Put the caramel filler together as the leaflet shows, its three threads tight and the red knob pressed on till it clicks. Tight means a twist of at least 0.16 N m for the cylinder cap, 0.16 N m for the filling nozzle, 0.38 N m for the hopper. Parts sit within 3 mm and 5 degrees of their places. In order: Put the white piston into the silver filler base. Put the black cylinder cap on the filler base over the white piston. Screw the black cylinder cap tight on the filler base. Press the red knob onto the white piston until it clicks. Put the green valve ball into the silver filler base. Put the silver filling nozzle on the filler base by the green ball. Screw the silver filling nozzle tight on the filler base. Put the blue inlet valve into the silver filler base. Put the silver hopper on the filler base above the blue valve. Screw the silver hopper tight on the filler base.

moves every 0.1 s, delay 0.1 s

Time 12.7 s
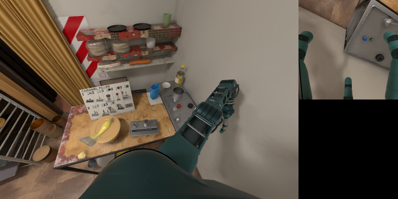C551 R607648330500600500483500598148t500416653i573542653m427542653e556587301 E490550

hold
R497504503500497500500
R493510507499493500500
R487516511499489501500
R481520514499485501500
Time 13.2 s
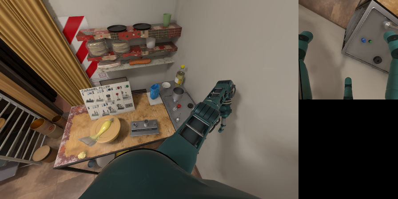C551 R603652333499600499473501596148t500416653i573542653m427542653e553590303 E490550

R477521514499483500500
R476520511499483500500
R478516507499486500500
R482512504500489500500
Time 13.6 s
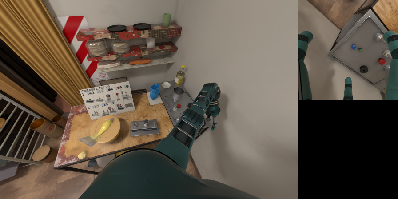C551 R594660337499600497451502587148t500416653i573542653m427542653e544604302 E490550

R489507502500493500500
R496502500
R499500500
hold
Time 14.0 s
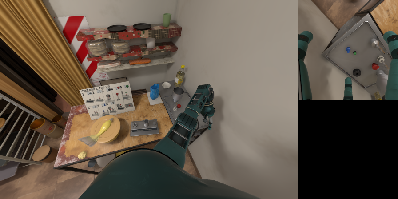C551 R591662338500600497446502584148t500416653i573542653m427542653e541608302 E490550

hold
R494502501500497500500
R485505502500492500500
R476509503500487500500
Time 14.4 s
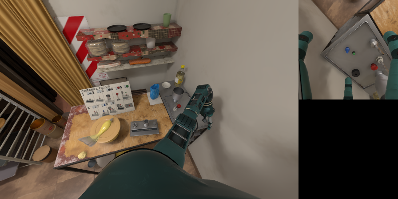C551 R586664339500600497439502579148t500416653i573542653m427542653e538612301 E490550

R469510503500483500500
R464511503499481500500t500506500i495497500m505497500
R461511501499481500500t500512500i490494500m510494500
R459508499500481500500t500511500i490494500m510494500
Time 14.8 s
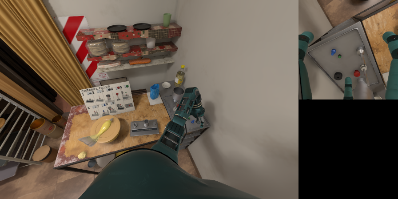C551 R573668340501600496421503562139t500422653i567539653m433539653e527625296 E490550

R457505497501481500500t500509500i491495500m509495500
R456504495500481500500t500506500i491495500m509495500
R455503494500481500500t500505500i491495500m509495500
R455502494500482500500t500505500i491495500m509495500
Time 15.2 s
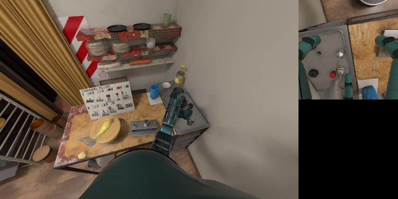C551 R553670338503600498407503536114t500432653i556532653m444532653e514636288 E490550

R454501493500482500500t500507500i491495500m509495500
R454500493500481501500t500508500i491495500m510495500
R453499493500481501500t500508500i490494500m510494500
R452499493501481500500t500508500i490494500m510494500
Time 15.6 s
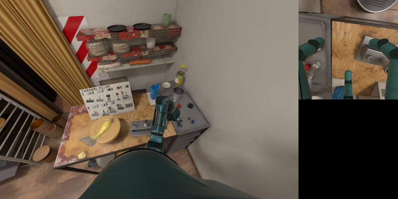C551 R533669335503600499400503508092t500441653i545526653m455526653e503642279 E490550

R452499491501481500500t500508500i490494500m510494500
R454499490500481501500t500508500i489494500m511494500
R455498491500482501500t500509500i489494500m511494500
R455499491500482501500t500512500i489494500m511494500
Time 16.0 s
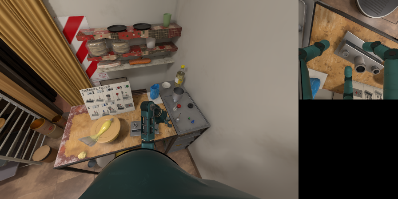C551 R512669331504600501402504480066t500452653i533519653m468519653e496645270 E490550

R456500491500481501500t500512500i495497500m505497500
R456500491501481500500t500513500i495497500m505497500
R456499490501481500500t500509499i498499499m502499499
R457497488500481501500t500508498i487493496m512493496
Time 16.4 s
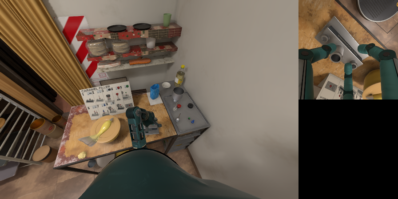C551 R493668327504600503412505452045t500467653i526515653m474515653e491647264 E490550

R458495486500481501500t500503500i499499500m501499500
R459494485500481501500t500504499i495497498m505497498
R460494484500481501500t500513496i488493494m512493494
R460495483500481501500t500501500i503502501m497502501
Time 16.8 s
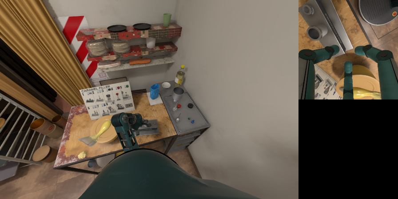C551 R474666321503600504430505429028t500474651i518510650m482510650e487648259 E490550

R459496483500481501500
R459496482500481501500
R460495480500482501500t500498501
R462495478500482501500
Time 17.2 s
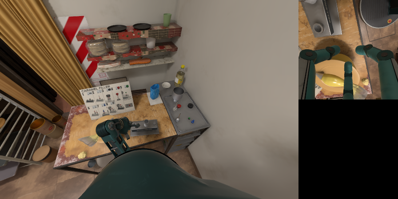C551 R456664312501600505452505412038t500472652i524514652m476514652e484648257 E490550

R464495477500481501500
R464494476500481501500
R465492474500481501500
R465493472499481501500
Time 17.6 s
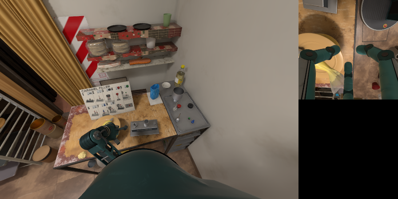C551 R440661302499600506479506402039t500472652i524514652m476514652e480647254 E490550

R466495470499481501500
R467494469499481501500
R468491468499481501500
R469490468499481500500
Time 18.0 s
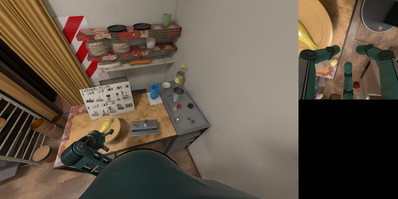C551 R425658288497600505508505400039t500472652i524514652m476514652e474646252 E490550

R470490468499481500500
R470491467499481500500
R468492466499481500500
R468491465498481499500
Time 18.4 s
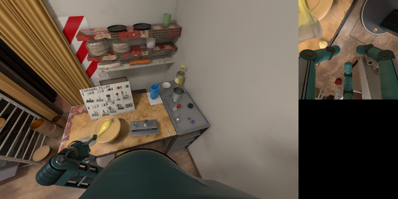C551 R412654273497600503537504407039t500472652i524514652m476514652e466644248 E490550

R469490465498482499500
R470490465499482499500
R471489465499481499500
R474489469499484499500
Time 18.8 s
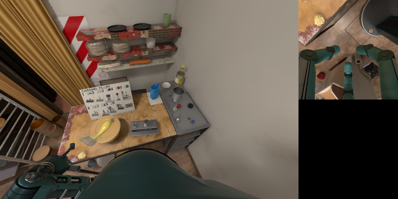C551 R398650258499600501562502421039t500472652i524514652m476514652e456639243 E490550

R479490477499488499500
R487494487499492499500
R495498496
hold
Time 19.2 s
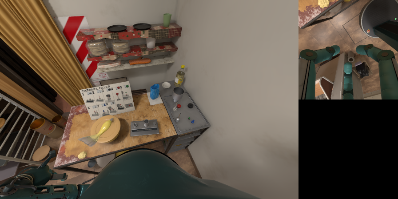C551 R392647251501600501571500430039t500472652i524514652m476514652e451636241 E490550

hold
R501500500
B500500498
B500500492
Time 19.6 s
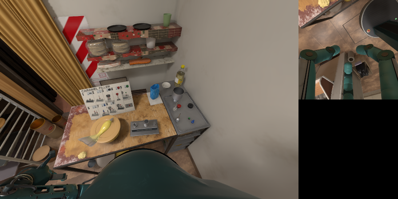C551 R392647251500600500571500429039t500472652i524514652m476514652e451636241 E490550

B500500484
B500500476
B500500469
R501500501 B500500462
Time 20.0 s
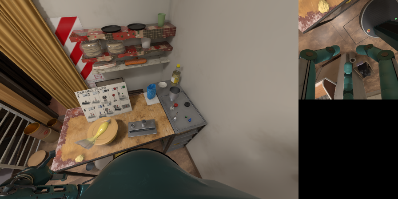C551 R392647251500600500571500429039t500472652i524514652m476514652e451636241 E490550

B500500455
R500500501 B500500449
B500500443
B500500437
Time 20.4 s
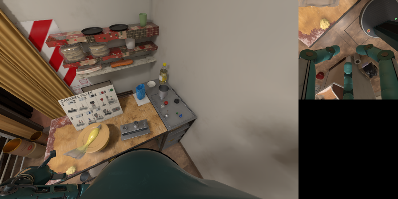C551 R392647252500600500571500429039t500472652i524514652m476514652e451636241 E490550

B500500432
B500500429
B500500425
B500500422
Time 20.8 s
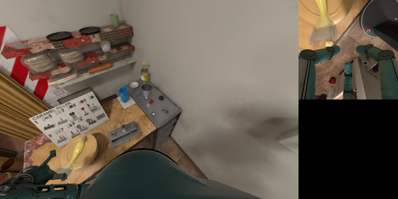C551 R392647252500600500571500429039t500472652i524514652m476514652e450636240 E490550

B500500419
B500500418
R501499501 B500500417
B500500417
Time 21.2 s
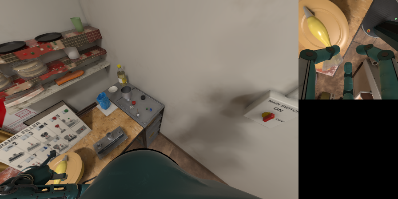C551 R392647252500600500571500429039t500472652i524514652m476514652e451636241 E490550

R500500500 B500500417
B500500419
B500500421
B500500424
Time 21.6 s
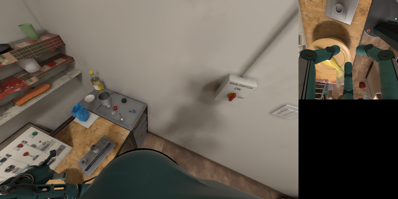C551 R392647252500600500571500429039t500472652i524514652m476514652e451636241 E490550

B500500427
B500500431
B500500436
B500500442
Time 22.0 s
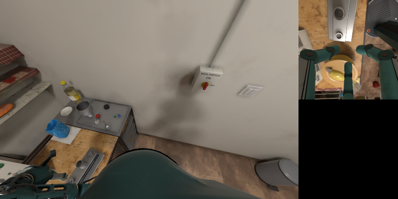C551 R392647252500600500571500429039t500472652i524514652m476514652e450636240 E490550

B500500448
R500500499 B500500455
B500500461
B500500468
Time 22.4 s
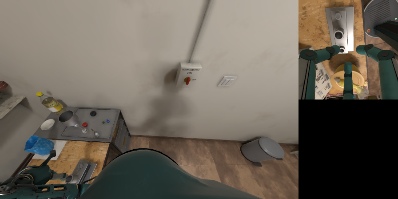C551 R392647252500600500571500429039t500472652i524514652m476514652e451636241 E490550

B500500475
B500500483
R500500499 B500500491
B503500497
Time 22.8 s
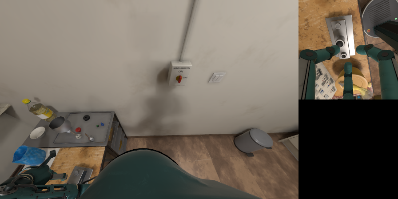C551 R392647251500600500571500429039t500472652i524514652m476514652e451636241 E490550

B513500500
B528500501
B542500501
B551500500
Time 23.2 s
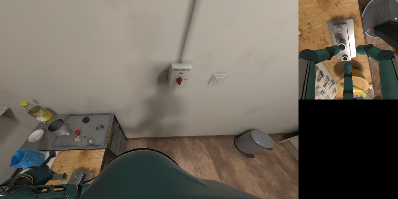C550 R392647252500600501571501429039t500472652i524514652m476514652e450637244 E490550

B556500500
B556500500
B551500500
B542500500
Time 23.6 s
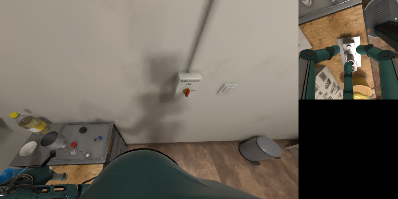C551 R392647251500600500571500429039t500472652i524514652m476514652e451636240 E490550

B529500500
B513500500
hold
B500500500
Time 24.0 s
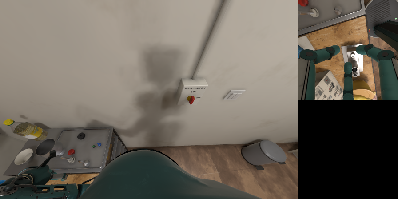C551 R392647251500600500571499429039t500472652i524514652m476514652e451636240 E490550

B502500500
B503500500
B504500500
B505500500
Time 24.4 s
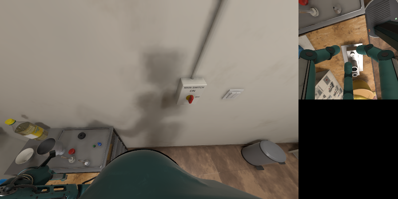C551 R392647251500600500571500429039t500472652i524514652m476514652e451636241 E490550

B506500500
B506500500
B507500500
B508500500
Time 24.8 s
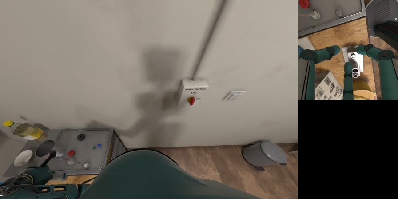C551 R392647252500600500571500429039t500472652i524514652m476514652e451636242 E490550

B509500500
B509500500
B509500500
B510500500
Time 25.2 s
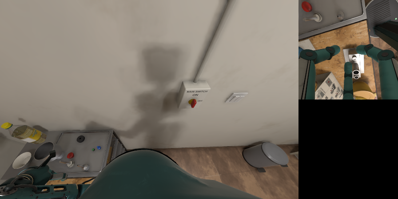C551 R392647251500600500571500429039t500472652i524514652m476514652e451636241 E490550

B510500500
B510500500
B510500499
B511500499
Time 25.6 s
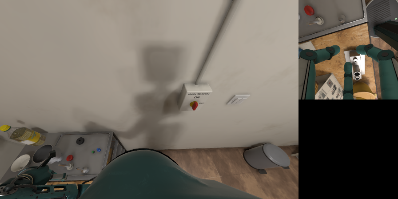C551 R392647251500600500571500429039t500472652i524514652m476514652e451636241 E490550

B511500500
B511500500
B511500500
B510500500
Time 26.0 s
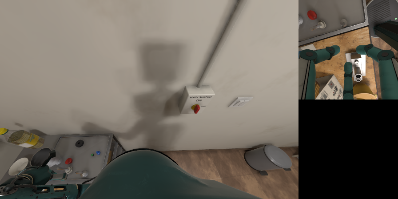C551 R392647251500600500571500429039t500472652i524514652m476514652e451636241 E490550

B510500500
B509500500
B509500500
B509500500
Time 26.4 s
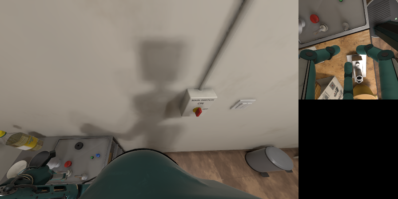C551 R392647251500600500571500429039t500472652i524514652m476514652e451636241 E490550

B508500500
B507500500
B506500500
B506500500
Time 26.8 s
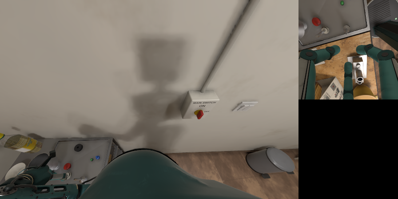C551 R392647251500600500571500429039t500472652i524514652m476514652e451636241 E490550

B505500500
B504500500
B503500500
hold
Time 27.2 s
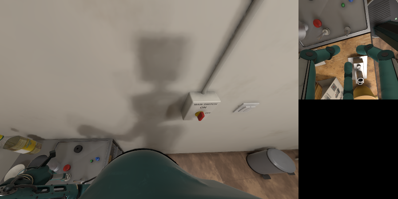C551 R392647251500600500571500429039t500472652i524514652m476514652e451636241 E490550

B501500500
hold
hold
hold
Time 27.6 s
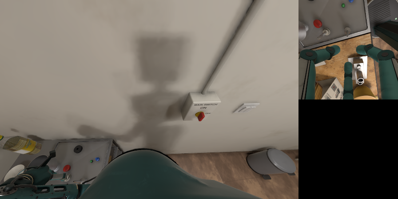C551 R392647251500600500571500429039t500472652i524514652m476514652e451636241 E490550

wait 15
B500500503
B500500511
B500500523
R500500499 B500500534
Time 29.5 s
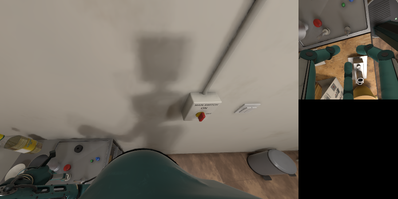C551 R392647251500600500571500429039t500472652i524514652m476514652e451636241 E490550

B500500543
B500500551
B500500559
R500500499 B500500566
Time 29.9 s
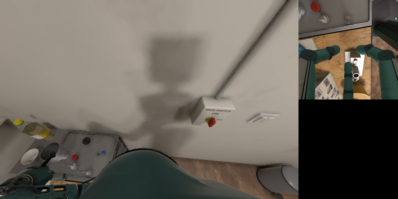C551 R392647251500600500571500429039t500472652i524514652m476514652e451636240 E490550

B500500571
B500500575
B500500577
B500500579
